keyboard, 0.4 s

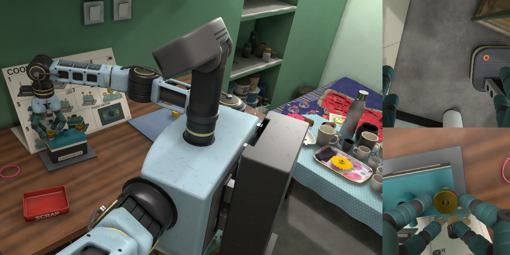R -395 695 973, 0 100 1, -89 1 -46, 24, tips 19 -21 131, 19 20 131, -19 15 131, -19 -14 131. L -400 590 313, 0 100 0, 44 0 90, 112, tips 19 66 131, 19 -66 131, -19 -66 131, -19 66 131. Base. Camera 811, 6 55 84, 99 -11 0

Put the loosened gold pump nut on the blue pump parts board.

R> a4 s3 q16 x1 middle 0 -4 0 ring 0 6 0
